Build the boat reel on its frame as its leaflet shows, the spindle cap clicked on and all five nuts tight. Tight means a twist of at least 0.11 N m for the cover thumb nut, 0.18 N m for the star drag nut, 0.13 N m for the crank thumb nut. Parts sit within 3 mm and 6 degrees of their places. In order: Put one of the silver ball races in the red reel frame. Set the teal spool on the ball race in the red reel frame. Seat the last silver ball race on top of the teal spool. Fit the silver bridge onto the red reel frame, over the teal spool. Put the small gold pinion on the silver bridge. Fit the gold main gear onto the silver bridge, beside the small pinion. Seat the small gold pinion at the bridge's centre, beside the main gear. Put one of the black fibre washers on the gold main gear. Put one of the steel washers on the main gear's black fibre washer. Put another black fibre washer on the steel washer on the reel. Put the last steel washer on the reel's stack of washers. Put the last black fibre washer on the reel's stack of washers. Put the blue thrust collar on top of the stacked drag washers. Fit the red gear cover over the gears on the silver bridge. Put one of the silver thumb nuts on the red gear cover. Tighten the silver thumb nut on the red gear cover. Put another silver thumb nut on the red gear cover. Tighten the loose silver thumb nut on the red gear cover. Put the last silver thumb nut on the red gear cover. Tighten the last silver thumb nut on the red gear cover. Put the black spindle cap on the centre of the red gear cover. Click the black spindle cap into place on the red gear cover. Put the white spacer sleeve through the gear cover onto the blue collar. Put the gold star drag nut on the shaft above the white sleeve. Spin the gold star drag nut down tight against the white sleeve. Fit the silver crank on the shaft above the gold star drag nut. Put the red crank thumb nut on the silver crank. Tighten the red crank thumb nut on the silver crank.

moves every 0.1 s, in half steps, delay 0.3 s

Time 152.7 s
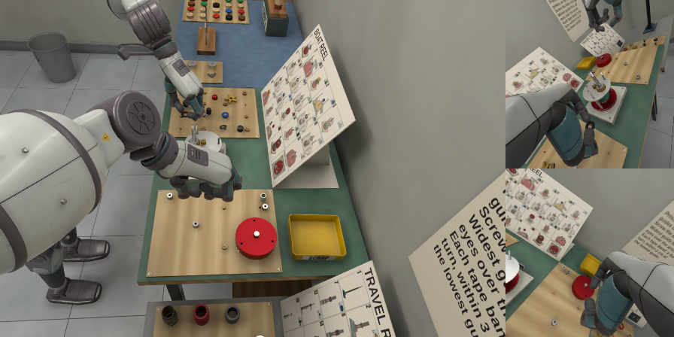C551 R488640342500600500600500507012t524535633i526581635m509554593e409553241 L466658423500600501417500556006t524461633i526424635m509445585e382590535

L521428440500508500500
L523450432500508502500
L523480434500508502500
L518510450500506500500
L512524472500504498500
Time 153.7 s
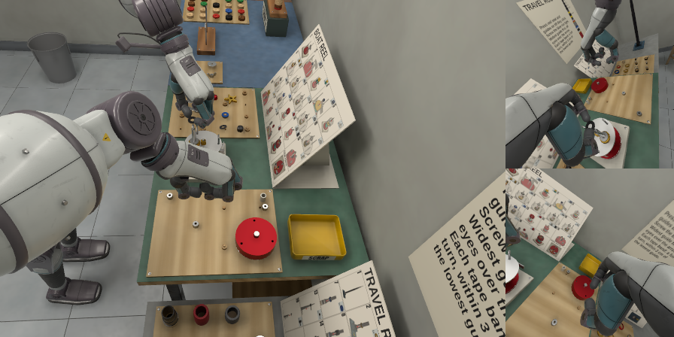C551 R488640342500600500600500507012t524535633i526581635m509554593e409553241 L475640398500600500424500565006t524461633i526424635m509445585e405589519

L500508498
L498514498
L498520500
L498522500
L500522500
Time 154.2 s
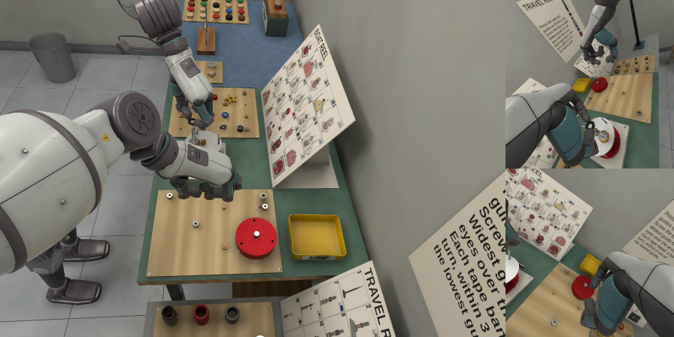C551 R488640342500600500600500507012t524535633i526581635m509554593e409553241 L475641398500600500424500565006t524461633i526424635m509445585e405590519

L500516500e500500500
L502510500
L504506498
L500504498500500502500
hold
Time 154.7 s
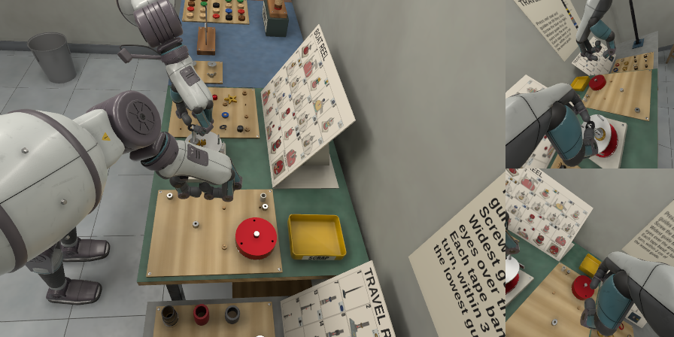C551 R488640342500600500600500507012t524535633i526581635m509554593e409553241 L475647397500600500424500565006t524461633i526424635m509445585e404592518

L496500502
hold
L500502504
hold
L504502502
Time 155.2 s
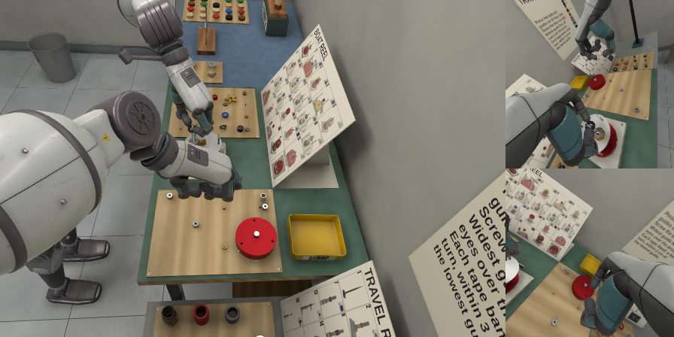C551 R488640342500600500600500507012t524535633i526581635m509554593e409553241 L474648397500600500424499565006t524461633i526424635m509445585e404592518

L504502500
L502502498
L500502496
L498502496
L496502498
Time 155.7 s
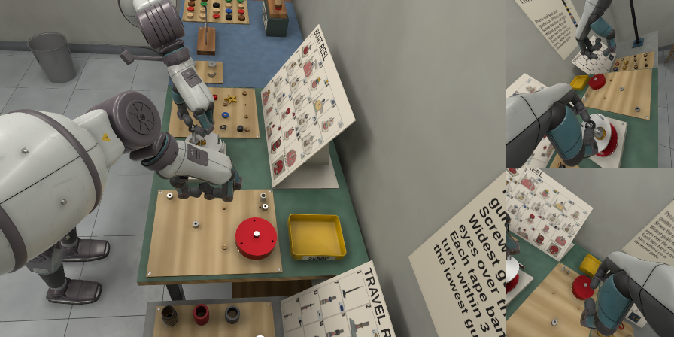C551 R488640342500600500600500507012t524535633i526581635m509554593e409553241 L475648398500600500424499565006t524461633i526424635m509445585e404592518

L496502500
L496504502
L500504502
L502504504t500498500i500502500m500500499
Lt500497499i500503499
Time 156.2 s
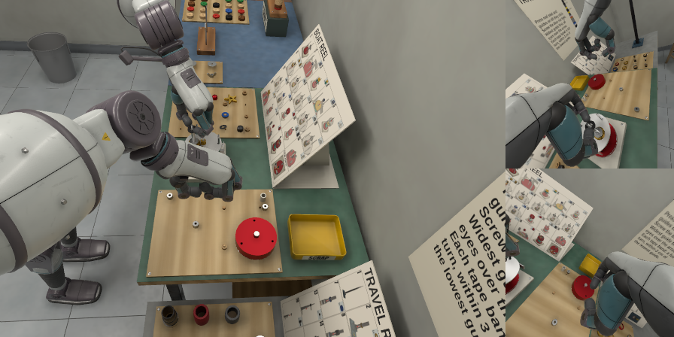C551 R488640342500600500600500507012t524535633i526581635m509554593e409553241 L474648397500600500424500565005t524461633i527424635m509445585e404592518

L504502500t501497499m500500498
L502502498m500500498
L498506498m500500498
L498516498
L498524498
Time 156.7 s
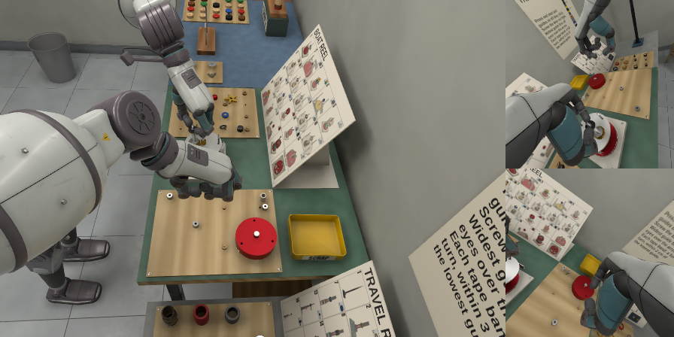C551 R488640342500600500600500507012t524535633i526581635m509554593e409553241 L475649398500600500424499565005t524460633i526424635m509445583e404592518

L498532500
L500534500t500497499m500499499
L500530498
L500520498
L498512500
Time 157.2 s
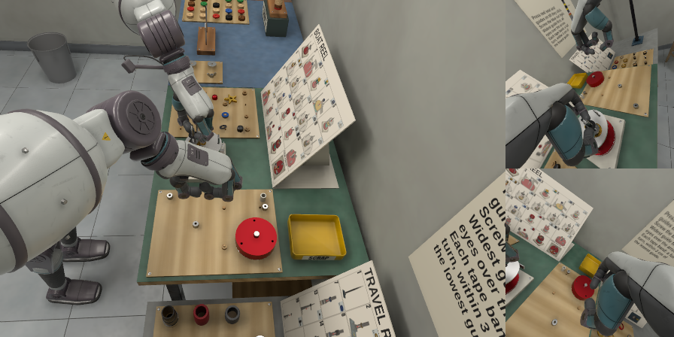C551 R488640342500600500600500507012t524535633i526581635m509554593e409553241 L475654398499600500424499565005t524460633i526424635m509445582e403594517

hold
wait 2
Lt500499500i500502500
Lt501500500i500501500
Lt500501500i500499500
hold
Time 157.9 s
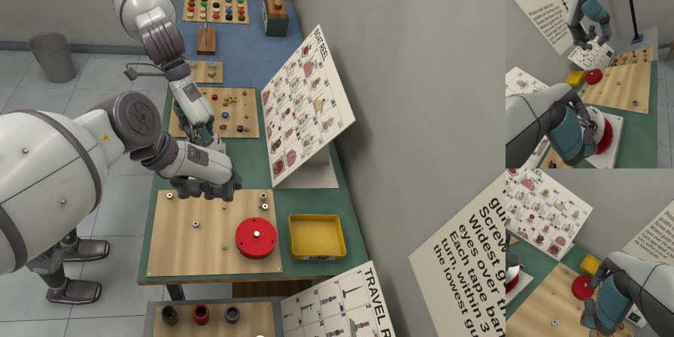C551 R488640342500600500600500507012t524535633i526581635m509554593e409553241 L475658398500600500424499565005t524460633i526424635m509444581e402597517

Lt500502500i500498500
Lt500502500
Lt500503500i500496500
Lm500501504
Lm500500507
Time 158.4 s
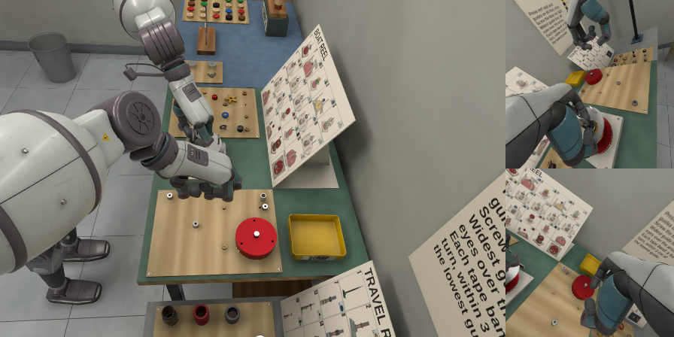C551 R488640342500600500600500507012t524535633i526581635m509554593e409553241 L475658398500600500424499565007t524461633i526423635m509444581e402597517

Lm500500507
L500492500m500500507
L500480500m500501505
L500462500m500501504
L500444500e512470508
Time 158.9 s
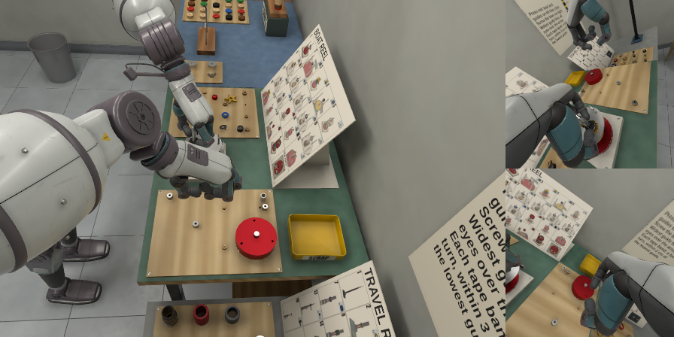C551 R488640342500600500600500507012t524535633i526581635m509554593e409553241 L475658398500600500424500565011t524464633i526419635m509445587e402597517

L500430502500498500500e514466510
L500426508500492500500e510468512
L492446534500482500500t500503500i499498500
L487470570500474500500
L479504598500468502500
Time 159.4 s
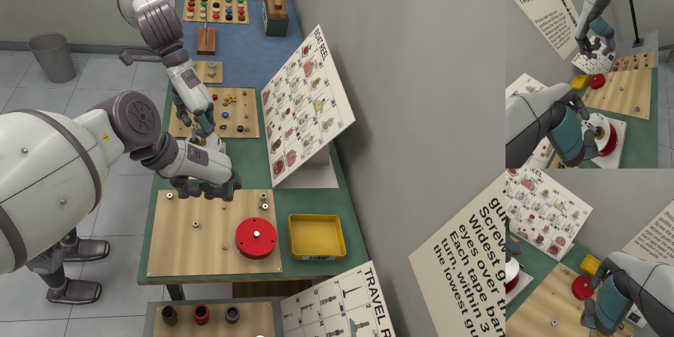C551 R488640342500600500600500507012t524535633i526581635m509554593e409553241 L475646398500600500424500565011t524464633i526419635m509446593e404591518

L477528604500466502500t501501500
L477544598500466500500e426500551
L479556592502468500500e430500545
L481562588502468500500e434504537
L481564588502468500500e436508533
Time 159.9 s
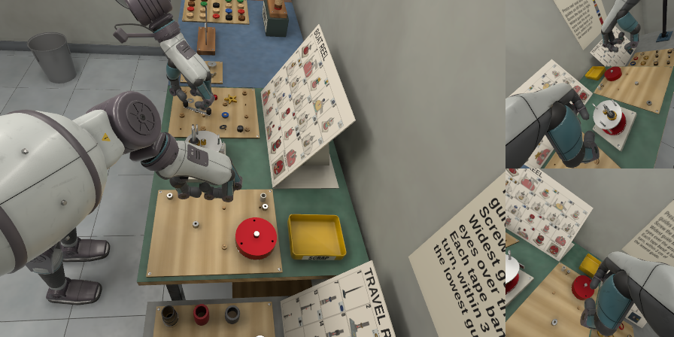C551 R488640342500600500600500507012t524535633i526581635m509554593e409553241 L471642416500600500411500545015t524467633i526417635m509446593e392588530

L481562590502466500500e438504529
L479562590500466500500e440502527
L481560586500468500500e444500522
L481562584502470500500e450502518
L487550574502472498500e460500514
